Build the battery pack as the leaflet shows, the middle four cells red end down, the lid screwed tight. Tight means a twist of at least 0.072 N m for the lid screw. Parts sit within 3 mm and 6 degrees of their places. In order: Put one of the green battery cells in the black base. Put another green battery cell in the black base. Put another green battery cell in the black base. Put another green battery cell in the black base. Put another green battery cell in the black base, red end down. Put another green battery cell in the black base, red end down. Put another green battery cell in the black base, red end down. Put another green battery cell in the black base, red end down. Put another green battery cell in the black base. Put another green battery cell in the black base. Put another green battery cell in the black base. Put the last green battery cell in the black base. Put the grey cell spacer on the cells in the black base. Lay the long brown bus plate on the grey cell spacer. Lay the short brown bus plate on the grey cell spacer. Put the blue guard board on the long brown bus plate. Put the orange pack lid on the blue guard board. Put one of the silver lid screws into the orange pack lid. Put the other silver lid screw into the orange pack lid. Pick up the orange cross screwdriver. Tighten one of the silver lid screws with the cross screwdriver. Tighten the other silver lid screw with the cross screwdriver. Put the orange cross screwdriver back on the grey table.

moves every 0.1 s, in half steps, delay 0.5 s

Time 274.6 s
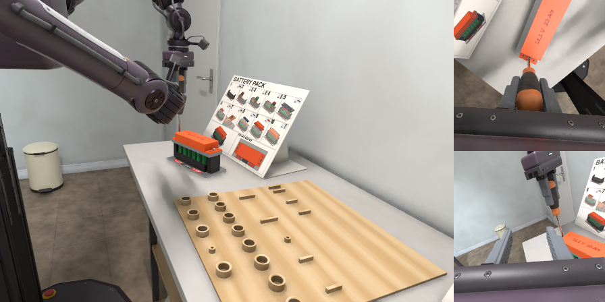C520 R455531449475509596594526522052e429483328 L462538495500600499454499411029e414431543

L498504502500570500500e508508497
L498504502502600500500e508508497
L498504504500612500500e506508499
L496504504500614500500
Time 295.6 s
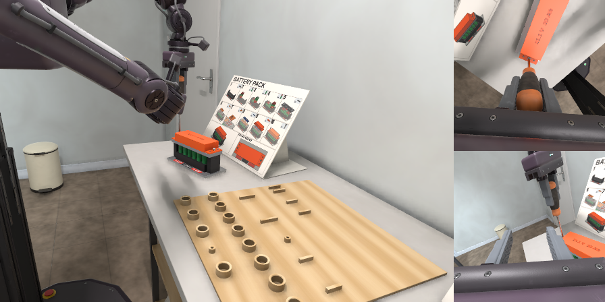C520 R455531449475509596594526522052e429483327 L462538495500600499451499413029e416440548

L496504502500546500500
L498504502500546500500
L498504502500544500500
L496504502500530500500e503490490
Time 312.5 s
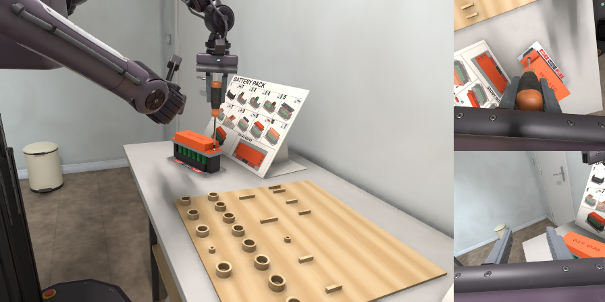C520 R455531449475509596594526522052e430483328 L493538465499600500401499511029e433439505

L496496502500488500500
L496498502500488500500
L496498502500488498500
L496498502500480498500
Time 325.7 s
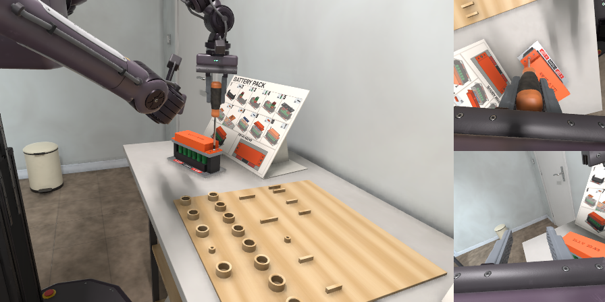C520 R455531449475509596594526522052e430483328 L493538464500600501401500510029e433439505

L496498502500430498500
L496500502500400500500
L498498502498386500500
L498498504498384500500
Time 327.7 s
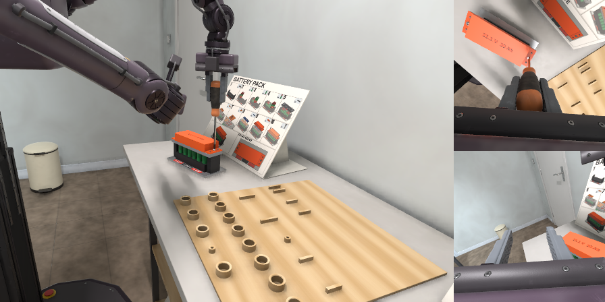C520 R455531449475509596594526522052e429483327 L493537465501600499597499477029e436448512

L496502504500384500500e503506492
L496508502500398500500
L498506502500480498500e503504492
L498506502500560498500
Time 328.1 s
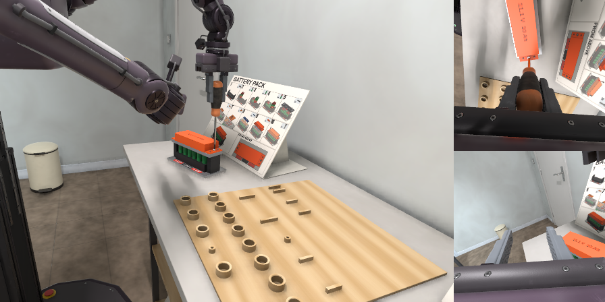C520 R455531449475509596594526522052e429483328 L493537465501600500579499562029e436448511

L498506502500560500500
hold
hold
hold
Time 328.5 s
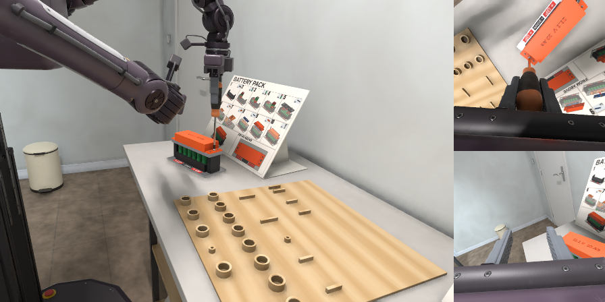C520 R455531449475509596594526522052e429483327 L493538464501600501516499599029e437449511

L496504504500550498500
L496504504498598498500e493476491
L498504502500614500500
L498504500500614500500
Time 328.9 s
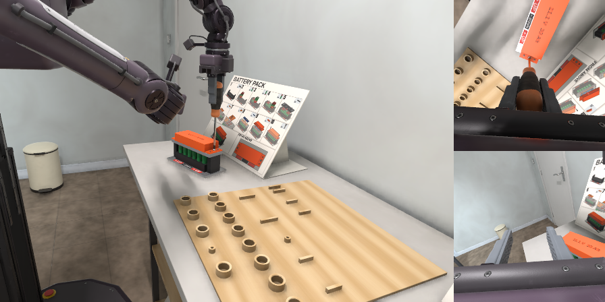C520 R455531449475509596594526522052e430483328 L493538464501600500546499589029e436447510

L498504502500614498500
L496504502500614498500
L496504502500616498500e499496490
L496504502500616498500e505508494
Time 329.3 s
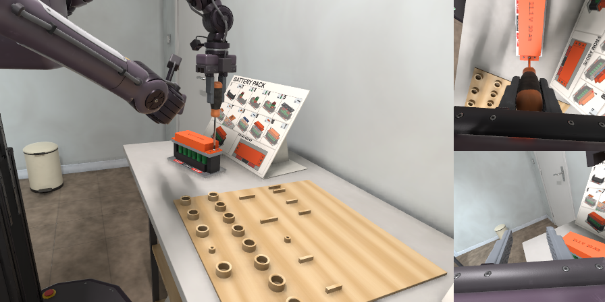C520 R455531449475509596594526522052e430483328 L493538465501600499581500559029e435444510

L498504502500614500500e505510494
L498504502500616500500e505510494
L496504502500616498500e504508496
L496504502500614498500e504506496
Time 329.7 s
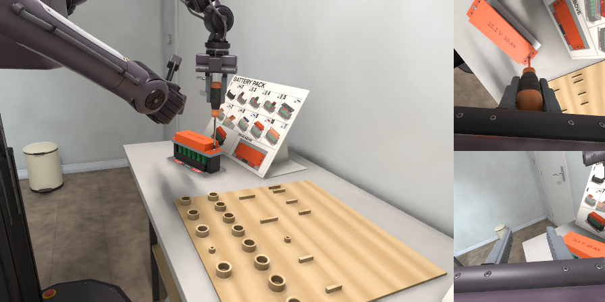C520 R455531449475509596594526522052e430483328 L493538465500600499597500477029e433439506

L498504502500614500500e504508496
L498504502500616500500e505508494
L498504502500616500500e502508496
L498504504498614500500e502508498
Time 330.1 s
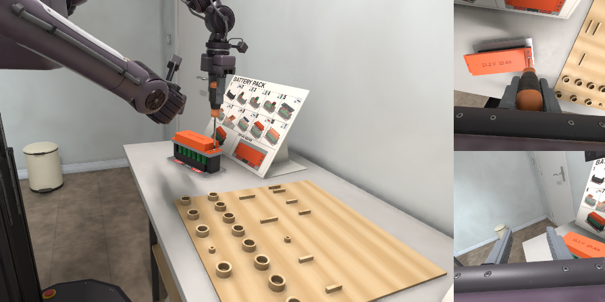C520 R455531449475509596594526522052e430483328 L493538464499600499546500411029e433439506

L498504504498614500500e502506500
L496504502500614500500e502506496
L496504502500614500500e503504494
L498504502500616500500e502504496
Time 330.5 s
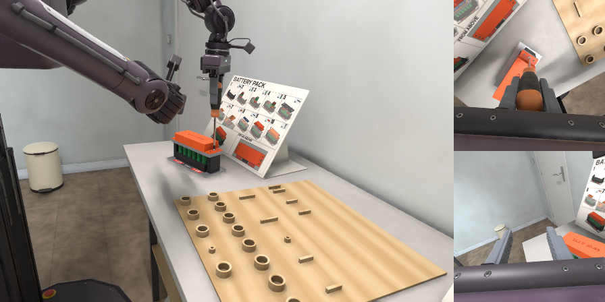C520 R455531449475509596594526522052e430483328 L493538464499600501462500408029e434439505

L498504502500616500500e502504498
L498504502500604500500
L498498504
L496494502500500500500
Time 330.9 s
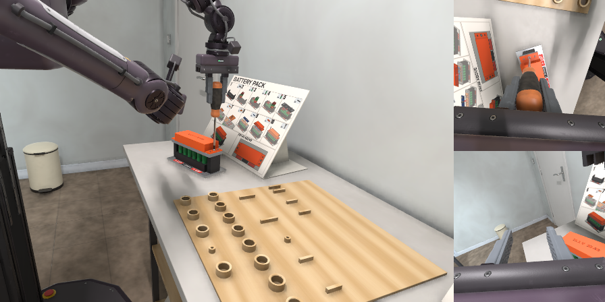C520 R455531449475509596594526522052e430483328 L493538465499600501405500468029e433440505

L496492502500472500500
L496494502500458498500
L496498502500430498500
L496498504500400500500
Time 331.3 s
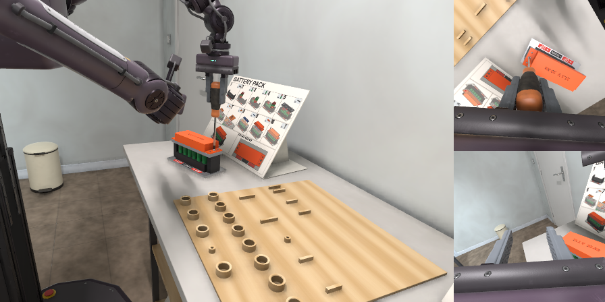C520 R455531449475509596594526522052e430483328 L493538465500600501410499543029e433438504

L496498502498386500500
L498500502500384500500
L498500502500384500500
L496498502500384500500e506520505
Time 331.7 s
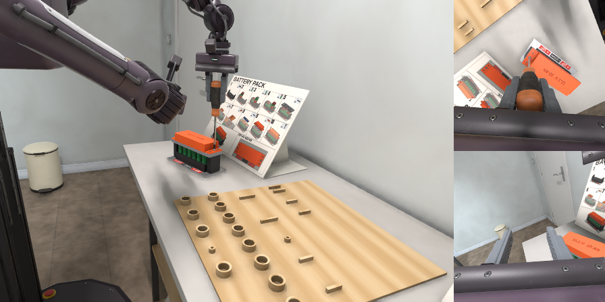C520 R455531449475509596594526522052e430483328 L493537464500600502402500519029e433439505

L496498502500382498500e504512502
L496498500500384498500e502506498
L496498502500384500500e500504498
L498498502498382500500e502506498
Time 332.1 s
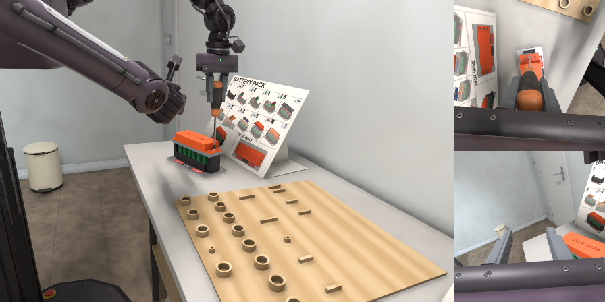C520 R455531449475509596594526522052e429483328 L493538465499600501422500438029e436445509

L498498502500382500500e500504500
L496498502500384500500e502504496
L496498502500384500500e502506498
L496498502500384500500e502506496
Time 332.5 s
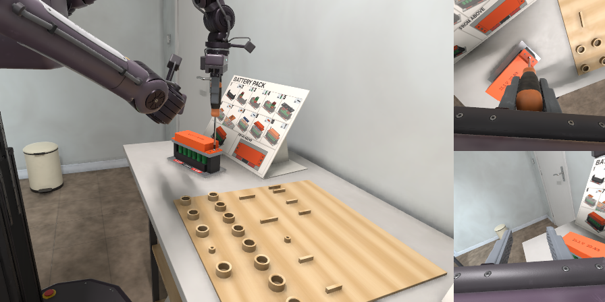C520 R455531449475509596594526522052e429483328 L493538464499600500499500400029e436448510

L496498502500384500500e500500496
L496498502500382500500e501498494
L498498502500382500500e500502496
L498498502500382500500e501502494
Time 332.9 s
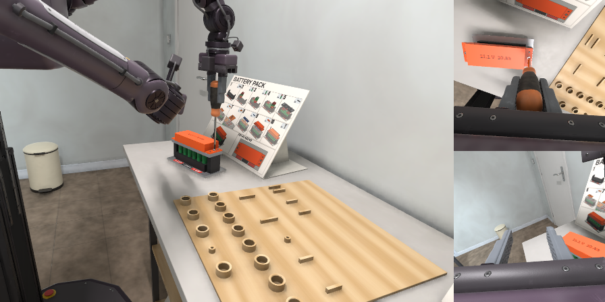C520 R455531449475509596594526522052e429483328 L493537465500600499578500437029e436449511

L496498502500382500500e501500490
L496500502500384500500e501500492
L496504502500384498500e503508494
L496506502500400498500e505512494
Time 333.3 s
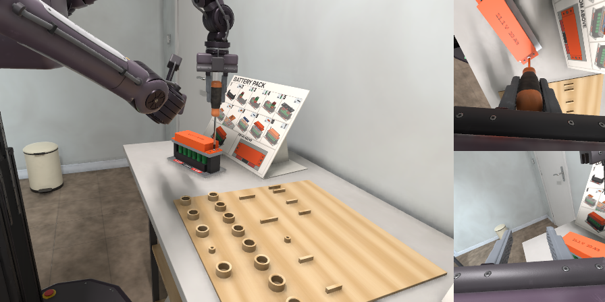C520 R455531449475509596594526522052e429483328 L493537465501600499598499521029e436448512

L498506504500480500500e499494490
L498506504500560500500
L498504502500560500500
hold
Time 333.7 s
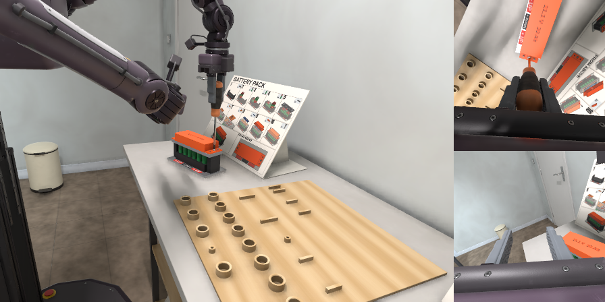C520 R455531449475509596594526522052e429483328 L493538465501600500545499589029e436448511

hold
hold
L496504502500550498500e497488492
L496504502498598498500
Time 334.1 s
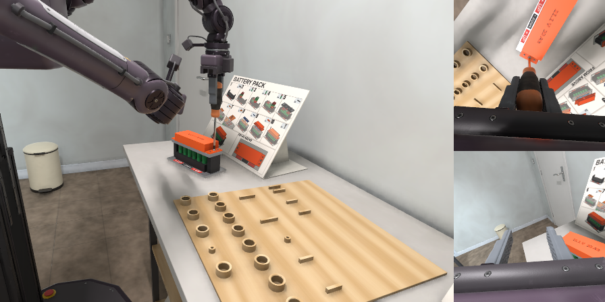C520 R455531449475509596594526522052e430483328 L493538465501600500542500591029e436447511

L498504502500614498500e492474481
L498504502500610500500
L498504502500582500500
L496504502500554498500
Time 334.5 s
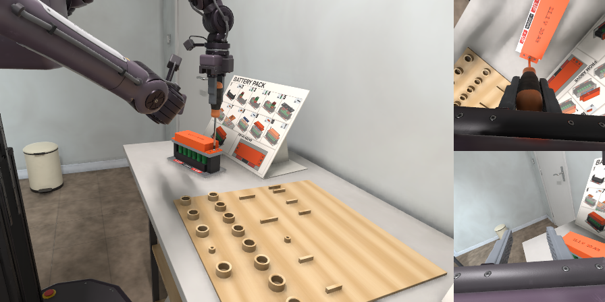C520 R455531449475509596594526522052e430483328 L493538464501600500550500587029e436446510

L496504502500542498500
L498504502500540498500e503506494
L498504502500540500500
L498504502500540500500
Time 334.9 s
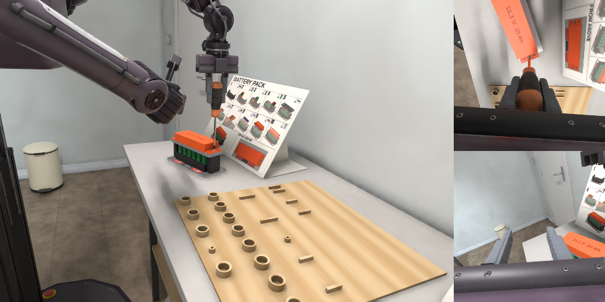C520 R455531449475509596594526522052e430483328 L493538465500600498597500525029e434440507

L496504502500540498500e504506498
L496504502500538498500
L498504502500538500500e506514501
L498504502500540500500
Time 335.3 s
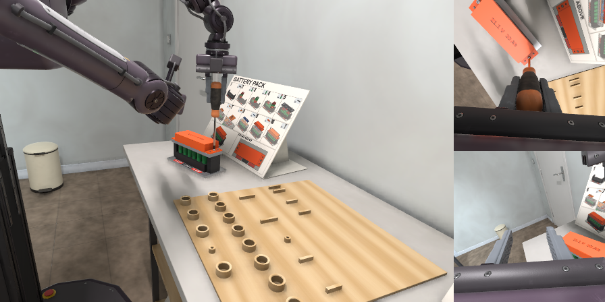C520 R455531449475509596594526522052e430483328 L493538465500600499600500493029e433438506

L498504502500540500500
L496504502500544498500e504506498
L496504502500570498500e504508500
L498504502500600500500e504512498
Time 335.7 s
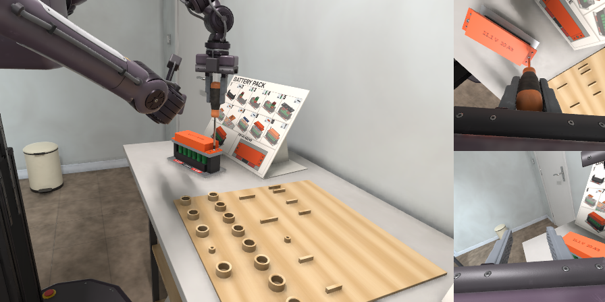C520 R455531449475509596594526522052e430483328 L493538465500600499594500465029e433438506

L498504502500612500500e505510494
L496504502500610500500e505510494
L496504502498584500500
L496504504498554500500
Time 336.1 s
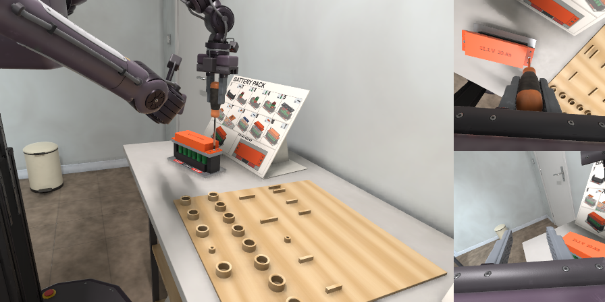C520 R455531449475509596594526522052e430483328 L492538464499600499577500436029e433439506

L496504502498542500500e502506496
L496504502500540500500e506512499
L498504502500540500500
L498504502500544500500e503506494
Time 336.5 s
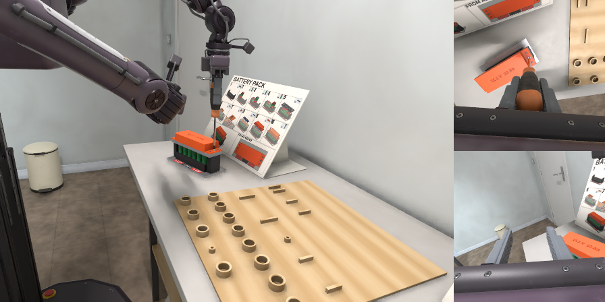C520 R455531449475509596594526522052e430483328 L493538464498600500509500400029e434440505

L496504502500570500500e504512498
L496504502500600500500e502508500
L498504504498612500500e502504496
L498504502500614500500e503504494
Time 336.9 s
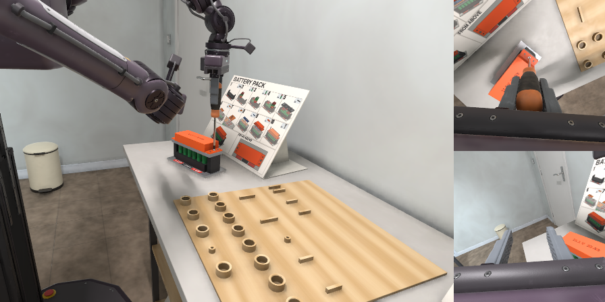C520 R455531449475509596594526522052e430483328 L493538465499600500478500402029e433440505

L496504502500614500500e502504496
L496504502500616500500e502506498
L498504502500616500500e502506498
L498502502500604500500
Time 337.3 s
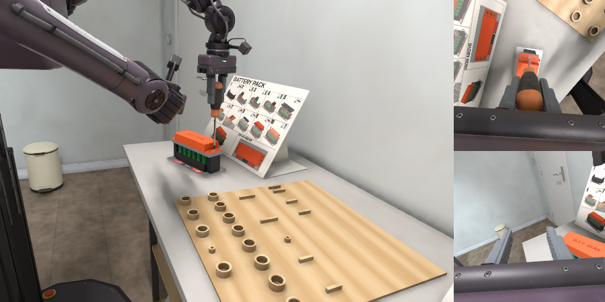C520 R455531449475509596594526522052e430483328 L493538465499600501427500432029e434440505

L498498504
L496494502500500500500
L496492502500472500500
L496494502500458500500
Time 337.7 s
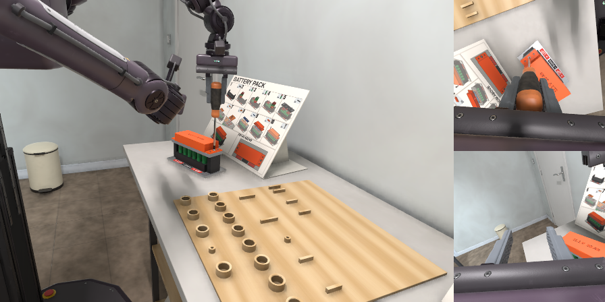C520 R455531449475509596594526522052e430483328 L493538464500600502401500511029e434439505

L496498502500430498500
L496498502500406498500
L496498502498418500500
L498500502500446500500
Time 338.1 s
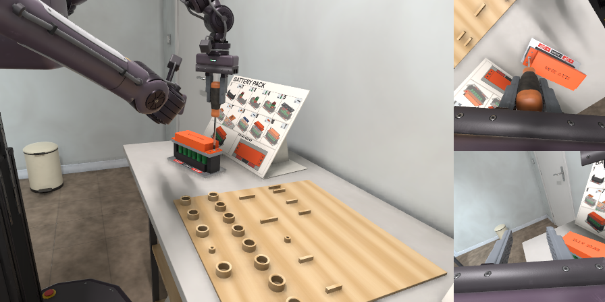C520 R455531449475509596594526522052e430483328 L493538465500600502407499537029e433438504

L498500504500460500500
L496498502500462500500
L496498502500462500500
L496498502500456500500
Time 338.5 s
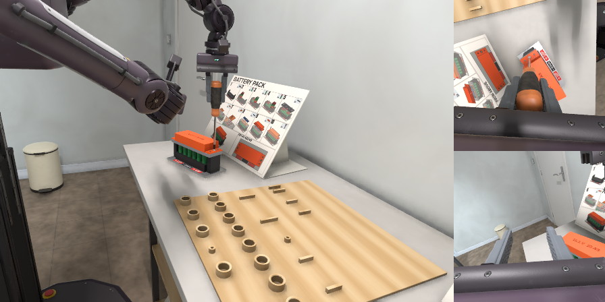C520 R455531449475509596594526522052e430483328 L493537464500600501402500482029e434442507

L496498502500428500500
L496498502500400500500e504514500
L498498502500386498500e502506498
L496498502500384498500e502506500
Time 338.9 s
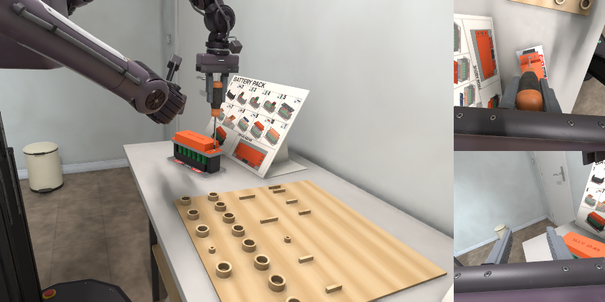C520 R455531449475509596594526522052e429483328 L493538465499600501412500452029e436445508

L494498501500382500500e502506500
L496498502498382500500e504510500
L498498502500384500500e502508500
L498500502500390500500e500502496
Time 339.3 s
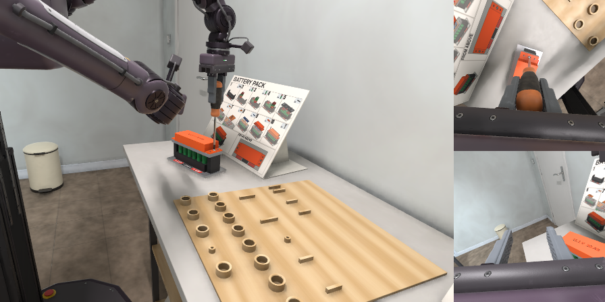C520 R455531449475509596594526522052e429483328 L493538465499600501456500410029e436448509

L496498500500416500500
L496498502500446500500
L496498502500460500500e502504496
L496498502500462500500e499494494
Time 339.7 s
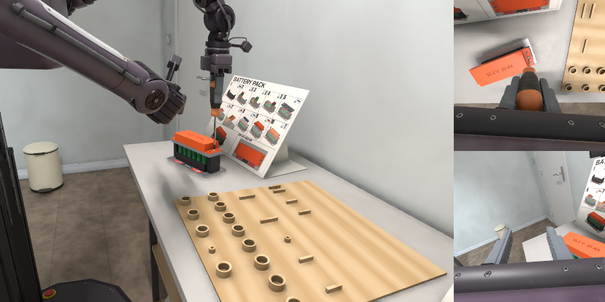C520 R455531449475509596594526522052e429483328 L493538465499600499543499410029e437449511

L498498502500462498500
L498498502500458500500
L496498502500432500500e500502496
L496498502500402500500e498496496
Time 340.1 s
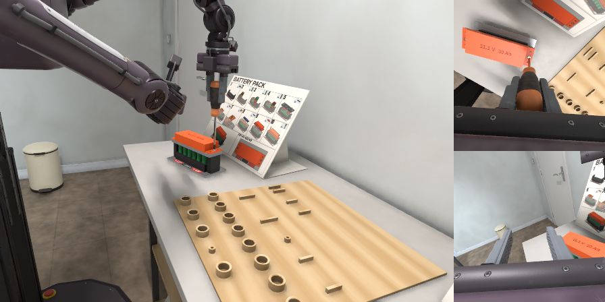C520 R455531449475509596594526522052e429483327 L493538465500600499585500448029e437450512

L496498502500388500500e498496496
L496498502500386500500e500502496
L498498502500412500500
L498498502500444500500e501500494
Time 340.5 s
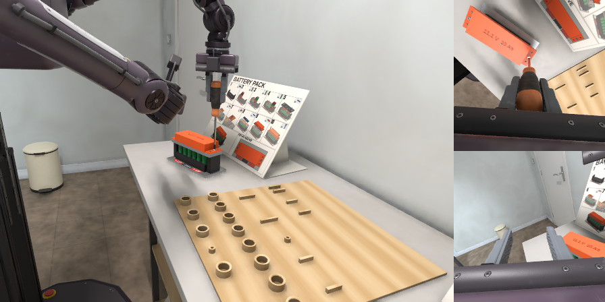C520 R455531449475509596594526522052e429483327 L493538464500600499598500479029e437450512

L496500502498458500500
L496498502500460500500e500502496
L496498504500462500500e501500492
L496498502500462498500e499492490
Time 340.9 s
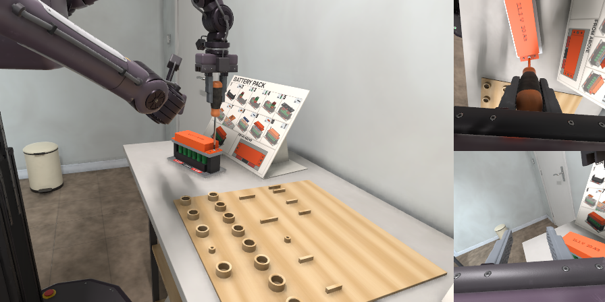C520 R455531449475509596594526522052e429483327 L493538464501600499582499557029e436449512

L496500502500462500500
L498500502500462500500
L498502502500462500500
L496502502500462500500e502506496
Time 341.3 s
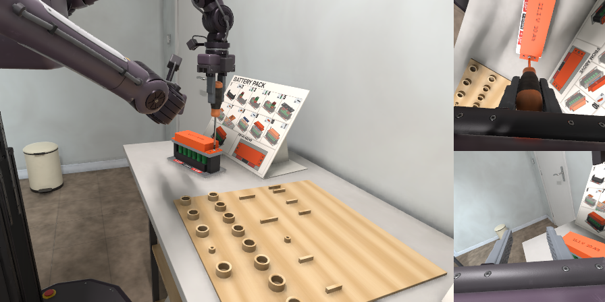C520 R455531449475509596594526522052e430483328 L493538465501600500559500581029e436449512

L496504502500462498500e501498494
L496506502500468498500
L498506502500520500500e499496492
L498506502500576500500
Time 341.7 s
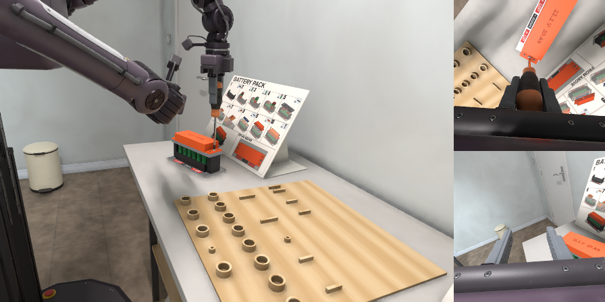C520 R455531449475509596594526522052e429483327 L493538464501600500533499594029e436449512

L498506502500566500500
L498506502500528500500
hold
L496504502
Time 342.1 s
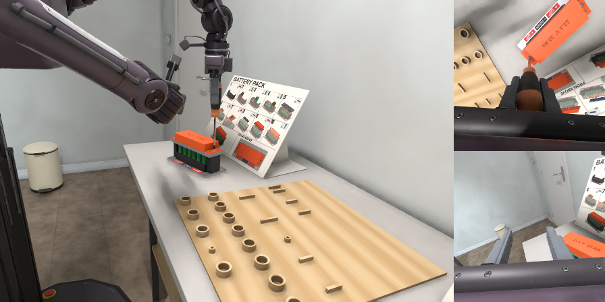C520 R454531449475509596594526522052e430483328 L492538464502600500512499599029e437449512

L496504502500506498500
L498504502500544498500e497490490
L498504502500584500500
L498504502500580498500
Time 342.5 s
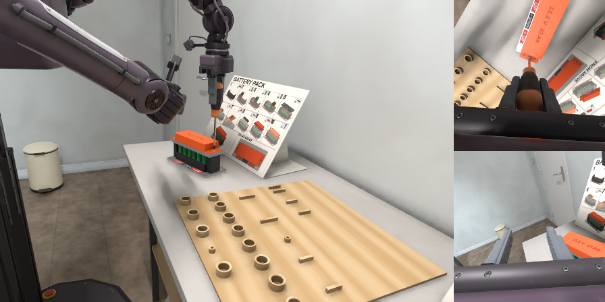C520 R455531449475509596594526522052e430483328 L493538465501600500546500589029e436446511

L496504502500556498500
L498504502500544498500
L498504502500540500500
L498504502500540500500e497490486
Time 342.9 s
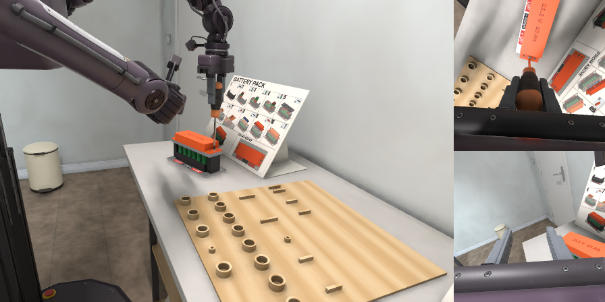C520 R455531449475509596594526522052e430483328 L493538465501600499565500576029e435445510

L496504502500544498500
L496504500500568498500
L498504502500594498500e499496486
L498504502500582500500e503506494
